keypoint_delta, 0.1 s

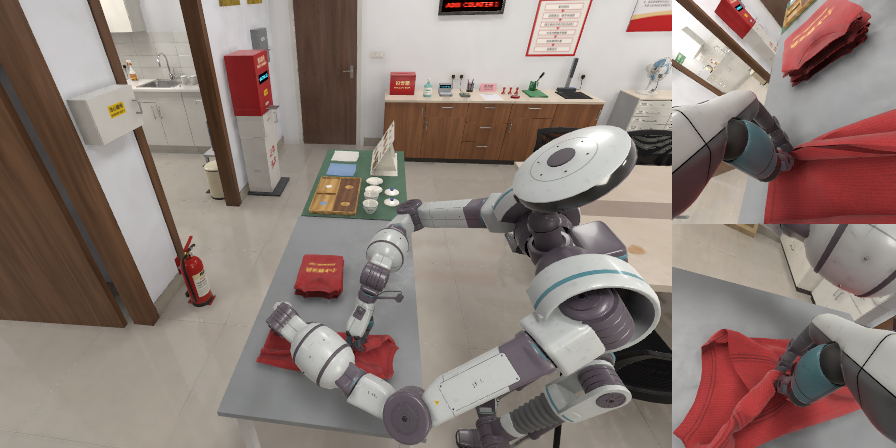R 63 1017 780, 5 100 7, -65 9 -76, 0, tips 23 53 151, 32 70 154, 6 66 152. L -227 1042 871, -19 98 9, 18 13 -98, 0, tips 23 -51 152, 29 -71 155, 6 -67 153. Base. Camera 1075, -1 55 83, 100 2 0

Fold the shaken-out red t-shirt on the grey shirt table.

R499506501501500497501500497t503525488i498481492m501496498 L501501498498500502497500502t500489496i500512495m500503499 B500500500
